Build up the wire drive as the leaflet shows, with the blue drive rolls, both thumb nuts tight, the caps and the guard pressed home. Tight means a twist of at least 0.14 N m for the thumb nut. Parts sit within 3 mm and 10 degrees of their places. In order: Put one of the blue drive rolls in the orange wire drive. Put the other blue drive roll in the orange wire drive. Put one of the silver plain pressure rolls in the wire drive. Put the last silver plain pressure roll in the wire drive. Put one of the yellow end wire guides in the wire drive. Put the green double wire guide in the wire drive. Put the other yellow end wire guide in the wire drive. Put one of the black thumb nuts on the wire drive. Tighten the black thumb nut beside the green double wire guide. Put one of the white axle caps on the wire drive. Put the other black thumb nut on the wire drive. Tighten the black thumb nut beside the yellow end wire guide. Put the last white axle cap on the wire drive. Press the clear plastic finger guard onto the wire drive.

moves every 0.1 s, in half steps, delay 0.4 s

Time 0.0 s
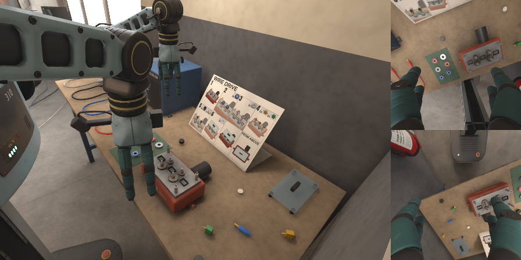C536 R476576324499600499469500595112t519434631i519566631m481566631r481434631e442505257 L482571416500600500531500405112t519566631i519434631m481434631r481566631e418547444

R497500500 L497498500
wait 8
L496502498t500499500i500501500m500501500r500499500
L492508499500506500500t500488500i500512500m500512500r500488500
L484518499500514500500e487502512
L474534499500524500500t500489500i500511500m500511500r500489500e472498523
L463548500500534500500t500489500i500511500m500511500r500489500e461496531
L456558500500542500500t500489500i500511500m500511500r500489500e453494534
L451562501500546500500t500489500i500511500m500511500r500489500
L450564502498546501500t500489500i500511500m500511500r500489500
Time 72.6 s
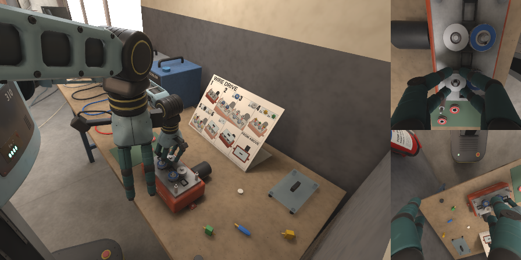C536 R476576324499600499469500595112t519434631i519566631m481566631r481434631e442505257 L485634389500600500425500434009t518512630i519487630m481485630r481515630e426570437

Li502513494m502515494r502482492
Li502513494m502515494r502482492
Li502513494m502515494r502482492
Li502513494m502515494r502482492
L499502498t500497499i501507497m501508497r501491496
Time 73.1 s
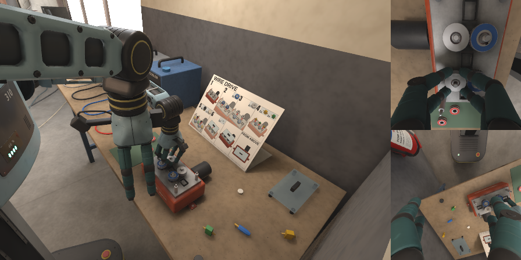C536 R476576324499600499469500595112t519434631i519566631m481566631r481434631e442505257 L485634389500600500424500435009t518512630i519487630m481485630r481515630e426570437

Lt500499500i500499500m500499500r500499500
Lt500502500i500498500m500498500r500502500
Lt500504500i500496500m500496500r500504500
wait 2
Lt500501500r500504501
Lm500501500r500505501
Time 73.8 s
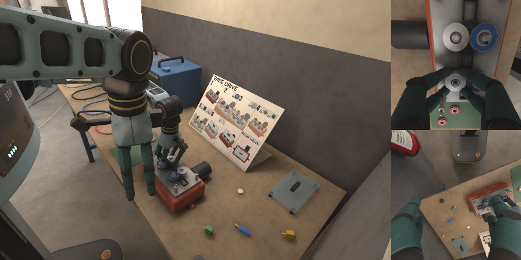C536 R476576324499600499469500595112t519434631i519566631m481566631r481434631e442505257 L485634389500600500424500435014t519515630i519484631m481482631r481516630e426570437

hold
Lr500506502
Lr500507502
L498498497
L498494497r500508502
L496488498
L498480497r500508502
L498470497r500508502
L496462498
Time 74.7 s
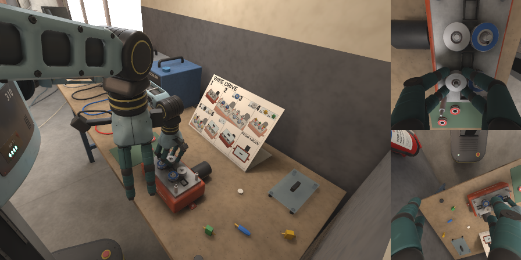C536 R476576324499600499469500595112t519434631i519566631m481566631r481434631e442505257 L485634389500600500424500435018t519517630i519482630m481481630r481517629e426570437

L496456498r500506501
L496456501t500501500i500499500r500498500
L497456502t500502500i500498500m500499500r500495499
L498462501t500503501
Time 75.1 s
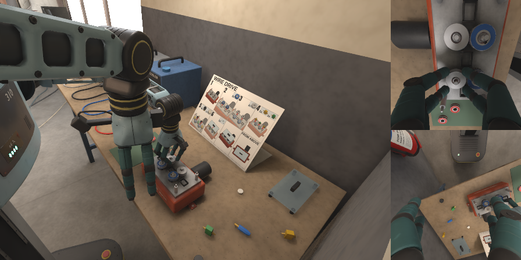C536 R476576324499600499469500595112t519434631i519566631m481566631r481434631e442505256 L485631389500600500424500435018t519517630i519482630m481481630r481522631e426569437

Li500498501
Lr500499500
hold
hold
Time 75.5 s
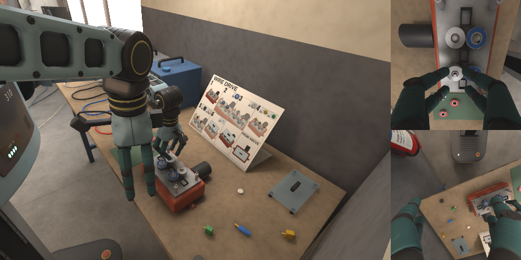C536 R476576324499600500469500595112t519434631i519566631m481566631r481434631e442505257 L485624389500600500424500435021t519518630i519481630m481481630r481522631e426566438

L497498500
L497496500t500504500i500496500m500496501r500504500
L493486507
L487476517500498500500i500497500r500503500e489482515
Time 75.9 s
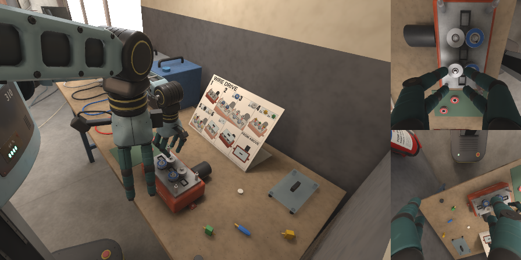C536 R476576324499600500469500595112t519434631i519566631m481566631r481434631e442505257 L485622389500600500424500434024t519520631i519480631m481480631r481520631e426565438

L471472535500486500500m500498500
L453474551500472500500
L444482563500460500500
L442494564500454500500
L444500563501452502500
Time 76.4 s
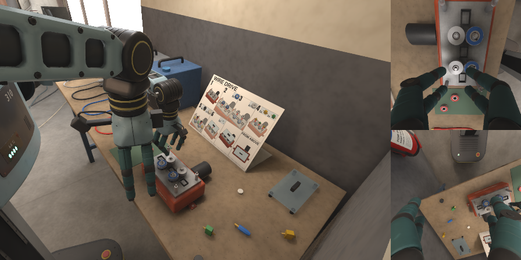C536 R476576323498600500469500595112t519434631i519566631m481566631r481434631e442505256 L483620391500600500426500433031t519524631i519476631m481477631r481524631e424563440

L447504560500452503500
L448504557500454503500
L449504556501454502500
L448502557501454502500
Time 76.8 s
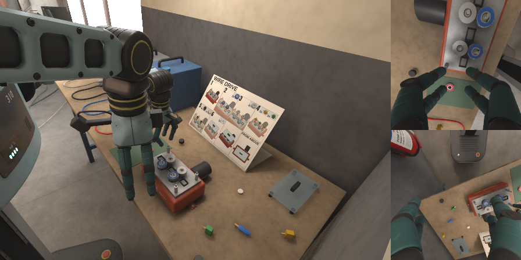C536 R476576324498600500469500595112t519434631i519566631m481566631r481434631e442506256 L476618400501600500441500420031t519524631i519476631m481476631r481524631e417562447

L448502557501452502500
L445502557500452500500
L447504556500452500500
L445504554500454500500
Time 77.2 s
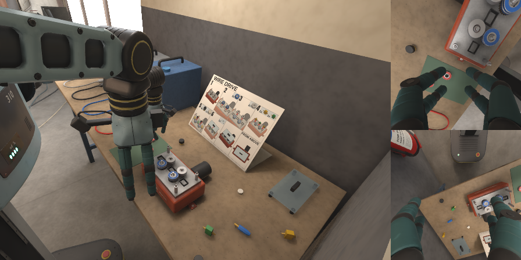C536 R476576324498600500469500595112t519434631i519566631m481566631r481434631e442506256 L467618411500600500467500406031t519524631i519476631m481476631r481524631e404563455

L445504554501454502500
L445504554501454502500
L447504556500454503500
L448504557498452501500
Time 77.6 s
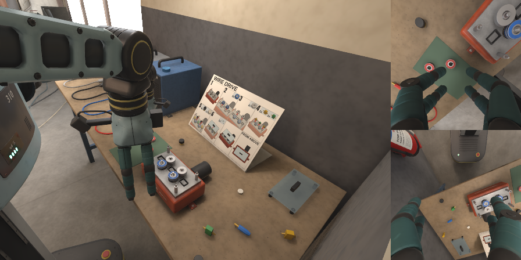C536 R476576324498600500469500595112t519434631i519566631m481566631r481434631e442506256 L458619420501600500493500400031t519524631i519476631m481476631r481524631e393563460

L449504559500452500500e430490506
L451506558501452502500
L451506555501454502500
L449506556501454502500
